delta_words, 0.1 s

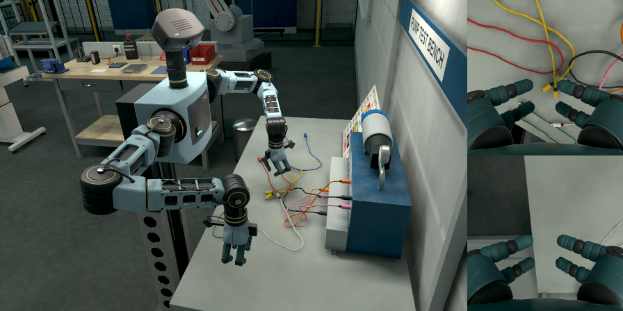R -32 734 716, 0 100 0, 27 0 96, 29, tips 19 -22 109, 19 23 109, -19 23 109, -19 -23 109. L 125 830 1268, 1 100 1, 49 0 -87, 29, tips 19 23 109, 19 -23 110, -19 -23 110, -19 23 110. Base. Camera 917, -3 50 87, 100 6 0

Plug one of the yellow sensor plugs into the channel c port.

R up 1 away 1 tipaway 0 open 1t500500499i500500500m500500500r500500500 L away 1 tipaway 0 open 1t500501499i500500500m500500500r500500500 B494470499
